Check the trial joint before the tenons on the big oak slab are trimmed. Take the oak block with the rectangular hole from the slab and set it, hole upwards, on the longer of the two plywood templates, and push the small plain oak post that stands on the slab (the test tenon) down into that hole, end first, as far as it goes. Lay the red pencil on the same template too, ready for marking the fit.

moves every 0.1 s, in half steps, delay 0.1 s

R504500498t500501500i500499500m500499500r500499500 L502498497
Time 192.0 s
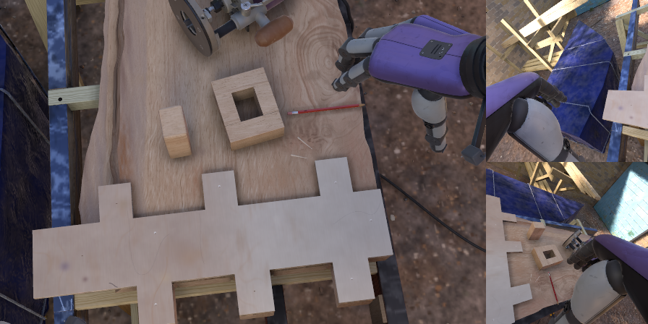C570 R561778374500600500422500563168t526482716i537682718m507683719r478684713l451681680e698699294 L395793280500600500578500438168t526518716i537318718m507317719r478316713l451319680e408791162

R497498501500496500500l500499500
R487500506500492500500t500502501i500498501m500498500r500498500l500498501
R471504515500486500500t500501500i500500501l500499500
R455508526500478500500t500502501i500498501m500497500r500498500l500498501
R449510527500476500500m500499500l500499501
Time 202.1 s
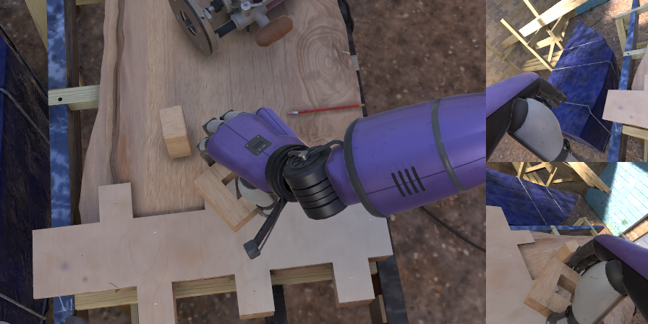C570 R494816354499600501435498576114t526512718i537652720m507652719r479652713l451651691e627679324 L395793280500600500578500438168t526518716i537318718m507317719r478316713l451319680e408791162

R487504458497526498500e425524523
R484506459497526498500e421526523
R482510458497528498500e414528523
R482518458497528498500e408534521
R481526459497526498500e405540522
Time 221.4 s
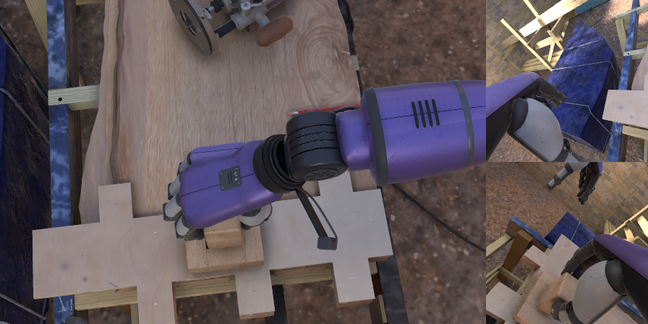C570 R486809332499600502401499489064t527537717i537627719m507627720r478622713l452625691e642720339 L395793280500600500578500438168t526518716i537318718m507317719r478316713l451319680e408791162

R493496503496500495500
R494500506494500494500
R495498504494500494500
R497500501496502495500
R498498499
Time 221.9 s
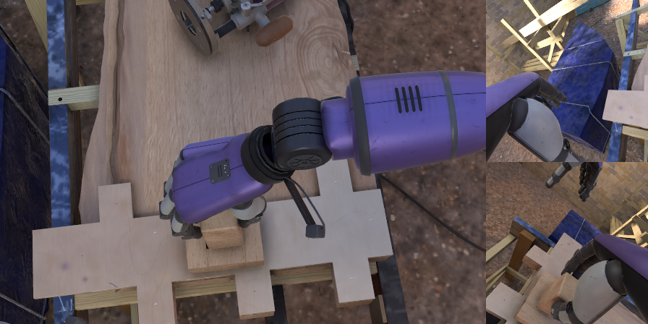C570 R484809332505600498401504489064t527537717i537627719m507627720r478622713l451625691e637718340 L395793280500600500578500438168t526518716i537318718m507317719r478316713l451319680e408791162

hold
hold
hold
R500498500
R499496502
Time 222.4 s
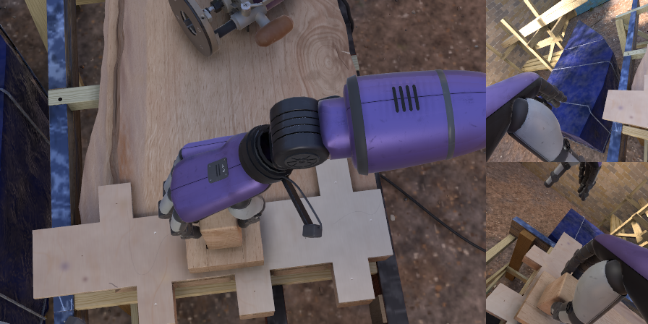C570 R484809332505600497401505490064t527537717i537627719m507627720r478622713l452625691e636717340 L395793280500600500578500438168t526518716i537318718m507317719r478316713l451319680e408791162

R498496503
R498496503
R499496502
hold
R502496501
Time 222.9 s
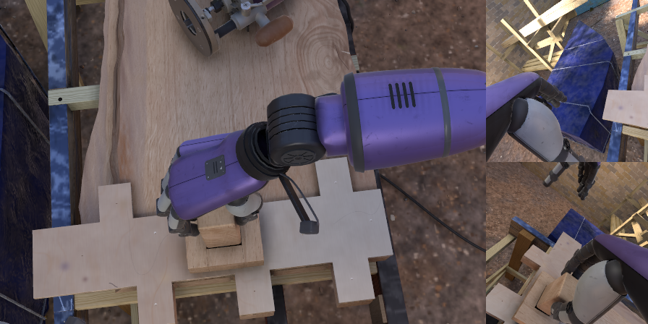C570 R483809334505600497401505489065t527537717i537627719m507627720r478622713l451625691e635717340 L395793280500600500578500438168t526518716i537318718m507317719r478316713l451319680e408791162

R502498501
R500500500
R501504498
R501504498e467488503
R501504498e468482501
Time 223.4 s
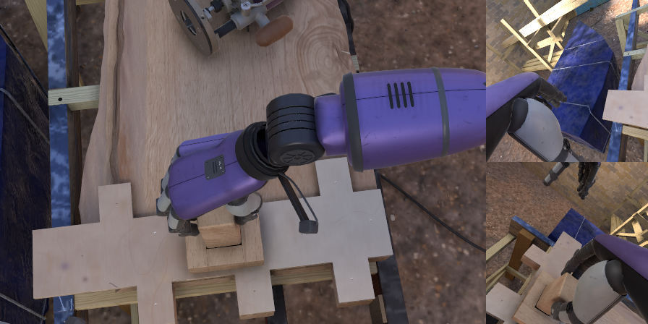C570 R483810334505600497401505489065t527537717i537627719m507627720r478622713l452625691e634717341 L395793280500600500578500438168t526518716i537318718m507317719r478316713l451319680e408791162

R503504499
hold
hold
hold
R505504496502500501500
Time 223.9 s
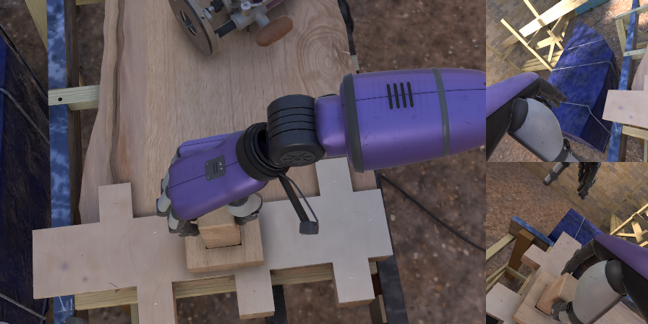C570 R483810334505600497401505489065t527536717i537627719m507627720r478622713l451625691e634715340 L395793280500600500578500438168t526518716i537318718m507317719r478316713l451319680e408791162

R506504494504500505500
R509504494506500506500
R510504492506500506500
R508504491506500506500
R508504491505500503500
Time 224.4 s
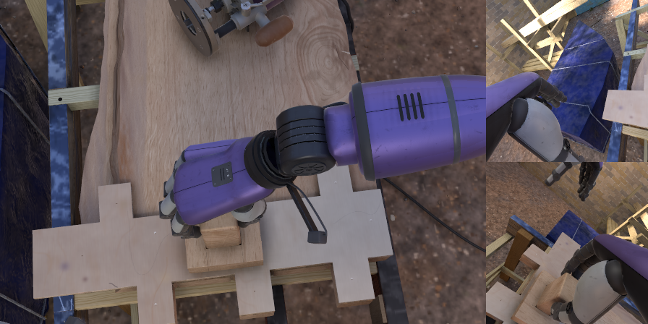C570 R484811333501600501401501489065t527536717i537627719m507627720r478622713l451625691e638716339 L395793280500600500578500438168t526518716i537318718m507317719r478316713l451319680e408791162

R508500491505500503500
R507502493502500504500
R506504494
R505506496500498500500
R502506497
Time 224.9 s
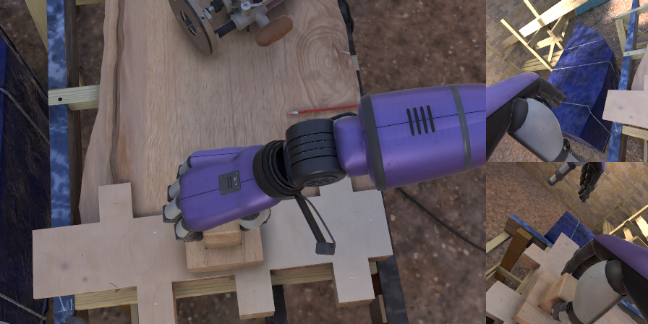C570 R485813332498600504401498489065t526537717i537627719m507627720r478622713l451625691e641717339 L395793280500600500578500438168t526518716i537318718m507317719r478316713l451319680e408791162

R502502497
R503498499
hold
hold
hold
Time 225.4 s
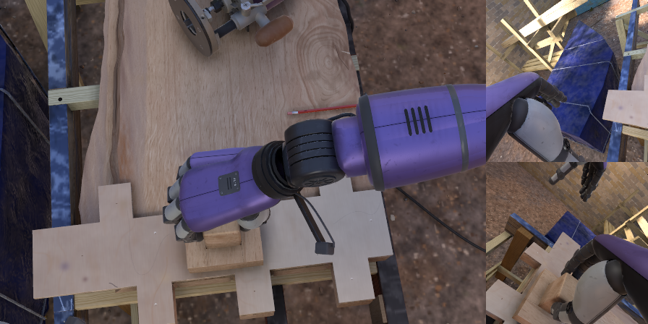C570 R485814332498600504401498489065t526537717i537627719m507627720r478622713l452625691e641718339 L395793280500600500578500438168t526518716i537318718m507317719r478316713l451319680e408791162

R502500497
R503504495
R503510495
R502512497
R502516497
R504516498
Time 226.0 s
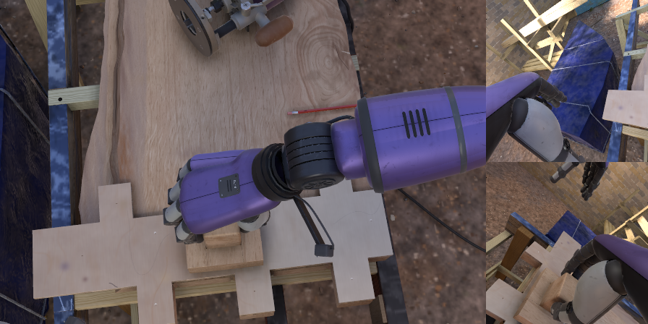C570 R485817332498600504401498489065t526537717i537627719m507627720r478622713l451625691e640718339 L395793280500600500578500438168t526518716i537318718m507317719r478316713l451319680e408791162

R505514496
R505512496
R505510496
R505510496
R505508496
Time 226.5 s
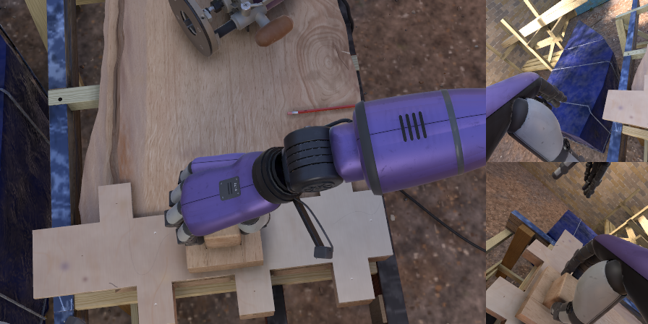C570 R485820332498600504401498489064t526537717i537627719m507627720r478622713l451625691e640719340 L395793280500600500578500438168t526518716i537318718m507317719r478316713l451319680e408791162

R505506496
R502504497
R502504497
R504506498
Rt503523496m500490497
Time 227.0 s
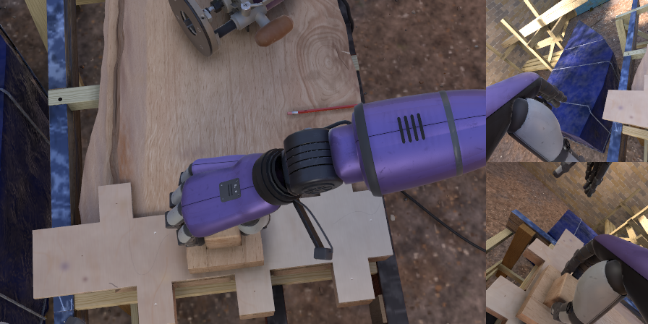C570 R485822332498600504401498489064t526537717i537627719m507627720r478622713l452625691e639719340 L395793280500600500578500438168t526518716i537318718m507317719r478316713l451319680e408791162

R504506498
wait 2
Rt501512499i500493499m500495499
R503504499t499500500i500499500m500500501
R503502499t500499500i500502500m500502500r500502500l500502500
Ri500501500m500501500r500501500l500501500
R504500498t500499500i500501500m500501500r500502500l500502500
Rt500498500i500502500m500502500r500503500l500503500
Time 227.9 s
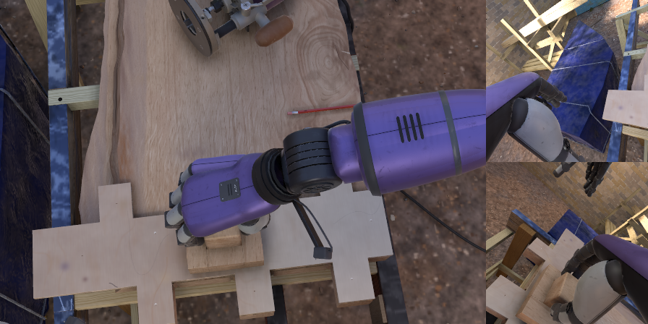C570 R485823332498600504401498489069t526534718i537629720m507629720r478623713l451626691e639719340 L395793280500600500578500438168t526518716i537318718m507317719r478316713l451319680e408791162

Rt500488500i500512500m500511499r500517500l500518500
R501496498t500483500i500520500m500519499r500518500l500523500
Rt500486500i500514500m500515499r500518500
Rm500507500r500510500
hold
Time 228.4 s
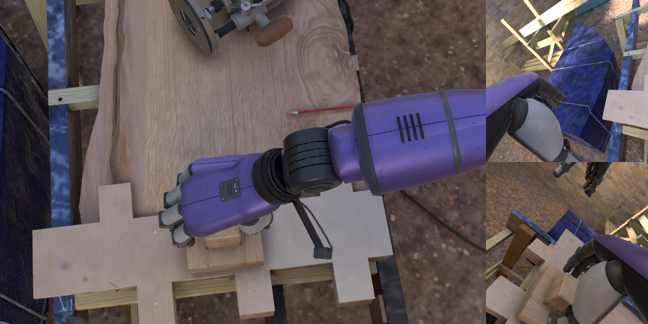C570 R485822332498600504401498489103t526518718i537647720m507647719r478644713l451650691e639719340 L395793280500600500578500438168t526518716i537318718m507317719r478316713l451319680e408791162

hold
hold
Rt500499500i500501500m500501500r500502500l501502500
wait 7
R503484499498500499500
R502468501497500498500
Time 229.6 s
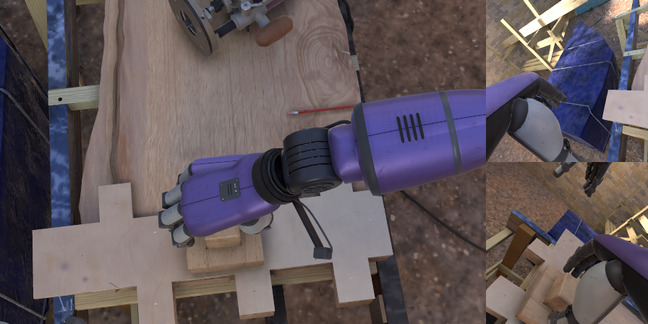C570 R485822332498600504401499489106t526516718i537647720m507648719r478649713l452652691e639719340 L395793280500600500578500438168t526518716i537318718m507317719r478316713l451319680e408791162

R500440500495500497500
R503422499495500497500
R511414509497506498500
R519422519498512499500e495486497
R522444521498512499500
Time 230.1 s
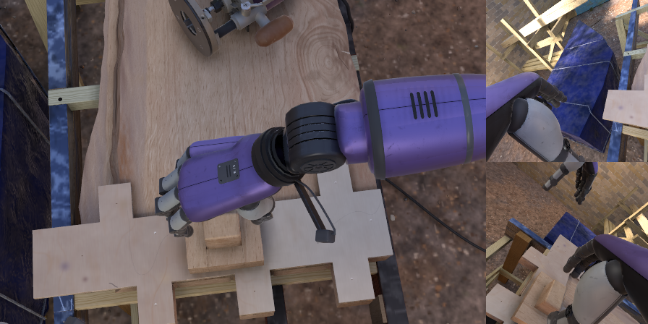C570 R486805333499600500400499492106t526516718i537647720m507648719r478649713l452652691e642716338 L395793280500600500578500438168t526518716i537318718m507317719r478316713l451319680e408791162

R520468517499510497500
R511486509
hold
hold
hold
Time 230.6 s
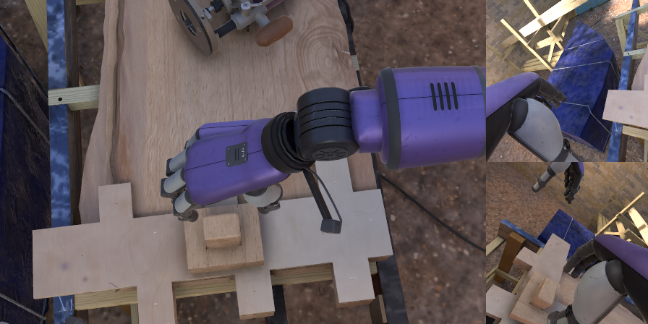C570 R489799337499600500400499498106t526516718i537647720m507648719r478649713l452652691e646716337 L395793280500600500578500438168t526518716i537318718m507317719r478316713l451319680e408791162

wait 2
Rt500499500i499502500m500499499
Rt500492501i497511501m501479493r500489498l500498500
Rt501481501i494520501m502449467r501453481l504468499
Rt501472499i492529498m503438436r504425439l509430477
Rt501481499i493518498m503453430r505438414l511421434
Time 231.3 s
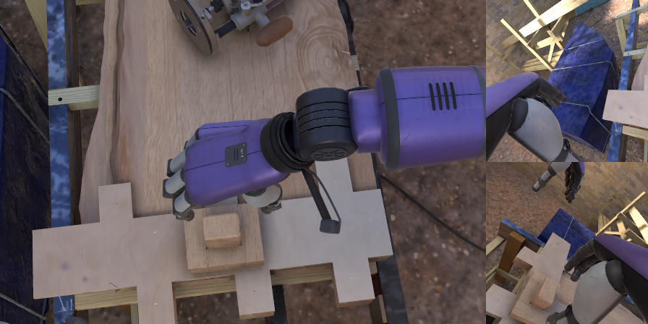C570 R489799337500600500400500497108t526507719i534659721m508622708r478631708l453643692e645715337 L395793280500600500578500438168t526518716i537318718m507317719r478316713l451319680e408791162

Rt500484498i496511498m502480453r503473428l506455422
Ri498505499r501497465l501488441
Rm500499490l500502476
Rm500501493r500500497
R503498499i500501500l501501497
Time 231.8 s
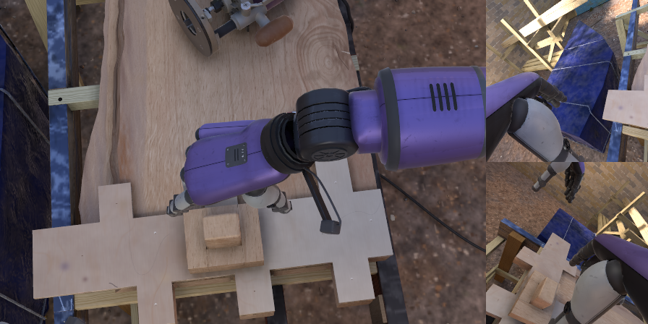C570 R489799337500600500400500498121t526481716i527681717m510576636r482570617l462568607e646715337 L395793280500600500578500438168t526518716i537318718m507317719r478316713l451319680e408791162

hold
hold
hold
R508498505500504500500t500501500i500499500
R516498515500510500500t500505502i500495502m500500498r500501499l501500499
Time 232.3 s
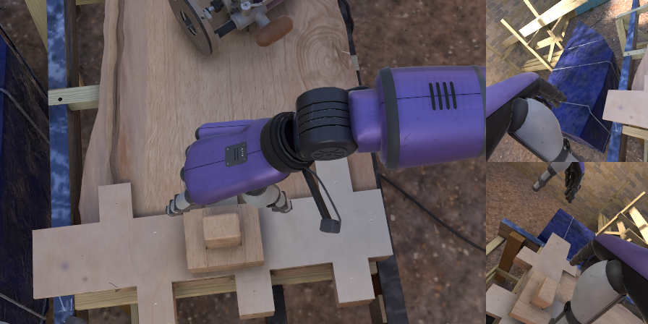C570 R489799337500600500400500497123t526481716i527682717m510577631r482570615l462568604e645715337 L395793280500600500578500438168t526518716i537318718m507317719r478316713l451319680e408791162

R528498527500518500500t500508502i500497501m500500499r500501500l501500500
R534502536500524500500t500509501i500491501
R537504543500526500500i500492501r500500501
R539508547501528498500t500507499i500490500
R540506549501530498500t500511500i500489500
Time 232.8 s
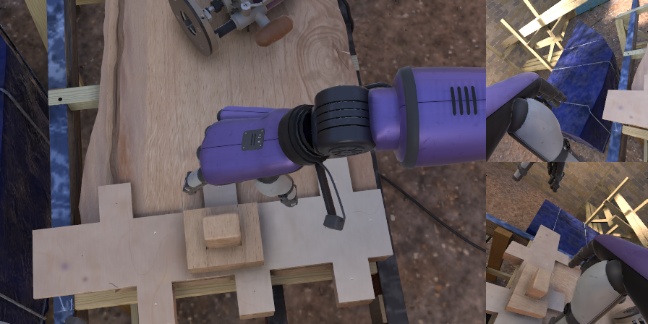C570 R495799345499600499401499515107t527492718i527672719m510577629r483571615l463569604e653719335 L395793280500600500578500438168t526518716i537318718m507317719r478316713l451319680e408791162

R541506550501530498500t500506501i500494501m500500499r500500499l500500499e496504502
R542504549502530497500t500514502i500486502m501500495r500500495l500500496
R543508547502530497500t500506500i500494500m500500501r500500501l501500500
R542510546502530497500t500507499i500493499r500500502l500500501
R541512548502530497500t499505499i499495499
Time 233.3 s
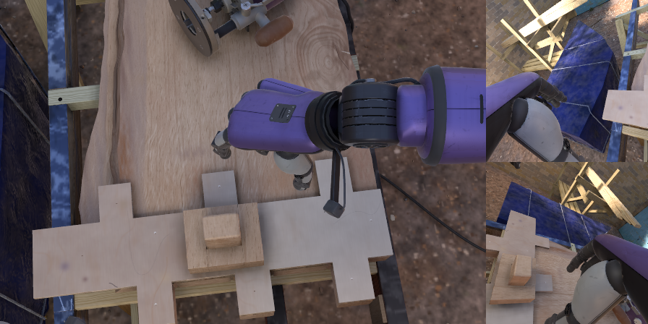C570 R505802359498600499410499543083t527507719i527655721m511577627r483570613l463569602e662726333 L395793280500600500578500438168t526518716i537318718m507317719r478316713l451319680e408791162

R539514547503530495500t499509499i499490499l500500501
R537516543503528495500t500510500i500489500e477488509
R537518543502528497500t500510500i500489500
R540524542502530497500t500511500i500488500
R542528546502530497500t500510500i500488499
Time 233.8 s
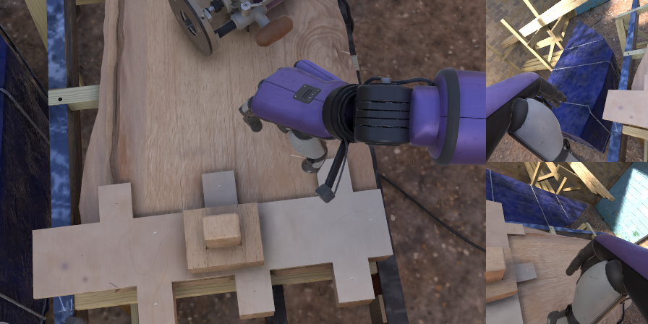C570 R515806371498600499426499567065t526518718i526643720m510577630r483570616l463568604e667732331 L395793280500600500578500438168t526518716i537318718m507317719r478316713l451319680e408791162

R541530548502530497500t500509500i500488492
R542530546500530496500t500509498i501489486
R542534546502530497500t500510492i502488481
R540536545502530497500t500510487i502489487
R540540545502530497500t501506487i502489493
